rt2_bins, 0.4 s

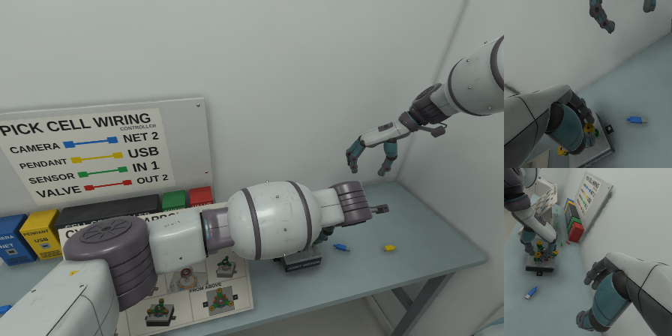R 575 -664 1104, 0 0 -100, 70 71 0, 60, tips 21 18 153, 34 98 154, 9 98 154. L 508 -430 978, 0 -1 -100, -98 19 0, 16, tips 21 -40 153, 33 -77 155, 9 -76 154. Base. Camera 128 -38 1553, 75 -35 -56, -42 -91 0

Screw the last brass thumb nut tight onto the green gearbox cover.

0 128 128 128 128 128 128 127 128 128 128 128 128 128 128 128 128 128 128 121 128 128 128 254 128 128 128 128 128 128 128 128 128 128 128 128
